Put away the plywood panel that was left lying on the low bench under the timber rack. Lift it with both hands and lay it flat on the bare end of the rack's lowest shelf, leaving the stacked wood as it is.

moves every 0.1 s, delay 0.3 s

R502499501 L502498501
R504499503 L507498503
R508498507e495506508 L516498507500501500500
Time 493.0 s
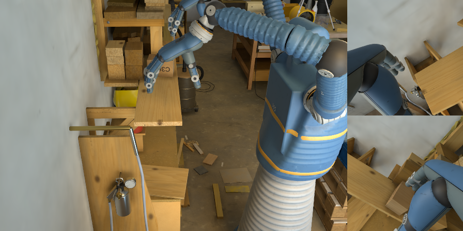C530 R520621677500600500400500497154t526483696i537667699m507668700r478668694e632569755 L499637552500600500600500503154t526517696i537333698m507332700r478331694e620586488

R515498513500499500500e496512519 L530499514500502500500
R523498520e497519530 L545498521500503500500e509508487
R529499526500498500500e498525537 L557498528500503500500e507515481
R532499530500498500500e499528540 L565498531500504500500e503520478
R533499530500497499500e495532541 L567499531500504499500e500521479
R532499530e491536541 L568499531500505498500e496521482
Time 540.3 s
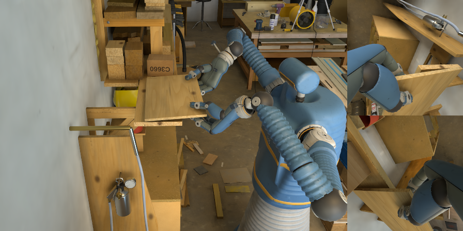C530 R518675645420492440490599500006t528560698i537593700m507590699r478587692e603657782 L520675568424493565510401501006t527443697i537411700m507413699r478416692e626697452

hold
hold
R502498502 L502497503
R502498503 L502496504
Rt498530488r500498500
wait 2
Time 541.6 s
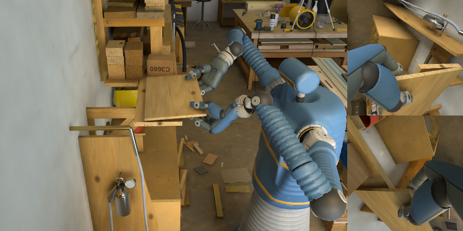C530 R518675645420492440490599500006t528560698i537593700m507590699r479586692e603658783 L520675569424493565510401501006t527443697i537410700m507413699r478416692e626697452

R501506501500500501500 L500506502500500501500
R501506501500500499500 L501506502500499499500t497469488i499521492
R501506501500500497500 L501506502500499498500
R501506501500500496500 L501505502500500497500
R501506501500500496500 L501505502500500496500
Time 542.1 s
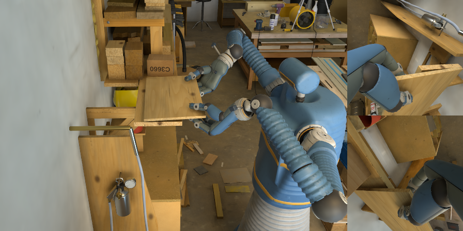C530 R517677646420490440488599500006t528560698i537592700m507590699r479586692e603659783 L520677569425491565512401501006t527443697i537410700m507413699r478416692e627699451

R502506501500500496500 L501505502500500496500
R502507501 L501506502
R501507501 L501506502
R501508501 L501506502
R501509501499500499500 L501506502
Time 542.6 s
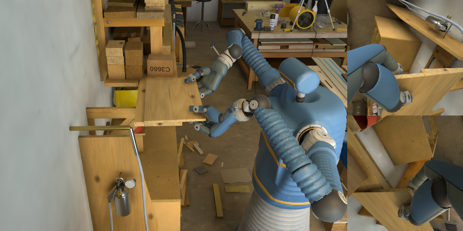C530 R517680646420494440492600501006t527559698i537592699m507590699r479588693e603659783 L520680569424495565507400501006t527443697i537411700m507412699r478414693e626698452

R501498501500500500500 L501498502
R501497501500500499500t498531488i500483493 L501497502
hold
hold
hold
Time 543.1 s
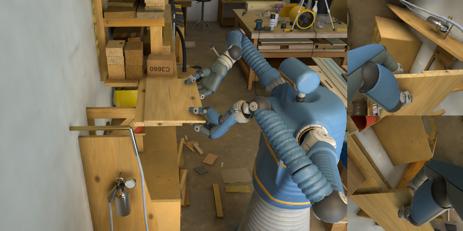C530 R517681646420494440492600501006t527559698i537591699m507590699r479588693e602659783 L520681569424495565507400501006t526443697i537411700m507412699r478414693e627699451

hold
R503498500499500499500t498522493i499488496m500494497r500497498 L502498502t498479493i499514495m500505498r501503499
Rt499506498i500496499m500498499r500499500 L503498502t499494498i500504498m500501499r500501500
R505498500t500499500i500501500m500501500r500501500 L504498502t500501500i500499500m500499500r500499500
R507498501t500498500i500502500m500502500r500502500 L507498503t500502500i500498500m500498500r500498500
R512498501499500499500t500497500i500503500m500503500r500503500 L512498503501500498500t500503500i500497500m500497500r500496500
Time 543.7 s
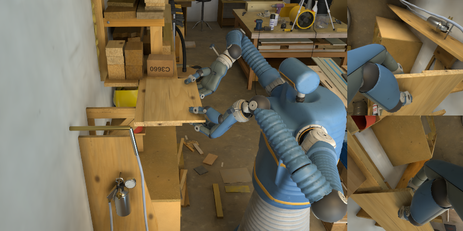C530 R517681646420495440493600501007t527558698i538592699m507591699r479589693e603659783 L520681569424495565507400501008t527444698i537410700m507411699r478413693e627699451

R519497502499500497500t500495500i500504500m500504500r500505500 L519497503501500497500t500504500i500495500m500495500r500495500
R529497503499500494500t500487500i500514500m500513500r500513500 L529496502501500494500t500512500i500486499m500486500r500484500
R537496503500500492500t500483500i500518500m500517500r500517500 L537495503500500492500t500517500i500481500m500484500r500485500
R543496503500500491500i499513500m500514500 L543494503500500491500t500512500m500485500r500487500
R545493502500500490500r500509500 L544493504500500490500i500493500r500490500
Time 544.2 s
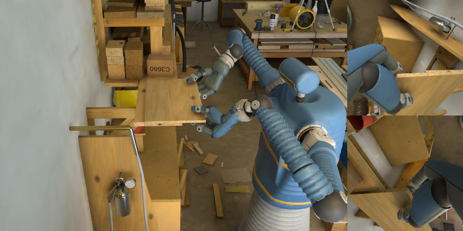C530 R522680646420496440496600500022t527551698i538599699m507598699r479596693e604658783 L524681569424496565505400500022t527450698i537403700m507404699r478405693e629698451

R540486502500500488500 L540486504501500488500
R532478502500500486500 L532478503501500486500
R515470501500500486500 L515470503500500486500e472477513
R497468501500500487500 L498468502500501487500
R481475500500500491500 L481475502500501491500
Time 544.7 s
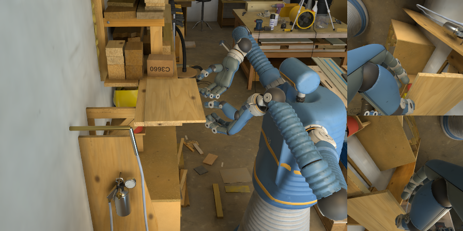C530 R538677646420509441512599500048t527538698i537612699m507612699r478612693e610654784 L540677570424507564489401499048t526463698i537388700m507389699r478388693e630694451

R469485500e482500489 L470484501
R465493499e481504491 L465493501
R463497500 L463497500
R464498500 L463497500
R465499501 L465498500500499501500i500502500
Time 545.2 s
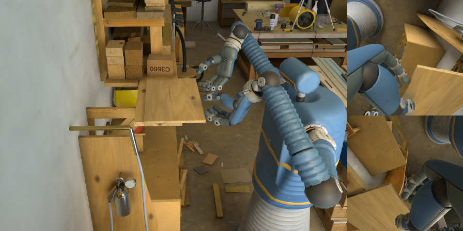C530 R530671646422519440523597501048t527538698i537612699m507612699r478612693e606651779 L533671570426516565478402499049t526463698i537387700m507389699r478388693e619687457

R469499501i501499500 L470498500i500503500
R476499501 L477498500
R485498501 L486498500
Li500503499
hold
